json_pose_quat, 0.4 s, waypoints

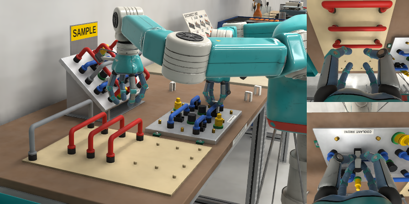R 329 -46 61, 1 1 -100, 71 71 1, 16, tips 0 -14 121, 15 0 122, 0 15 122, -16 0 122. L 468 348 146, 0 0 -100, 71 -70 0, 41, tips 0 27 123, 28 0 123, 0 -28 123, -28 0 123. Base. Camera -67 1396 477, 38 -88 -27, -91 -41 3
{"right": {"position": [0.329, -0.046, 0.061], "rotation": [0.004, 0.382, 0.924, 0.006], "gripper": 0.016, "thumb": [0.000, -0.014, 0.121], "index": [0.015, 0.000, 0.122], "middle": [0.000, 0.015, 0.122], "ring": [-0.016, 0.000, 0.122]}, "left": {"position": [0.468, 0.348, 0.146], "rotation": [0.001, -0.923, -0.384, 0.000], "gripper": 0.041, "thumb": [0.000, 0.027, 0.123], "index": [0.028, 0.000, 0.123], "middle": [0.000, -0.028, 0.123], "ring": [-0.028, 0.000, 0.123]}, "base": [0.000, 0.000, 0.000]}

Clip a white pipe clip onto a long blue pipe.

{"right": {"position": [0.327, -0.048, 0.061], "rotation": [0.002, 0.381, 0.925, 0.000], "gripper": 0.001, "thumb": [0.000, -0.008, 0.119], "index": [0.006, 0.000, 0.118], "middle": [0.000, 0.005, 0.118], "ring": [-0.007, 0.000, 0.118]}}
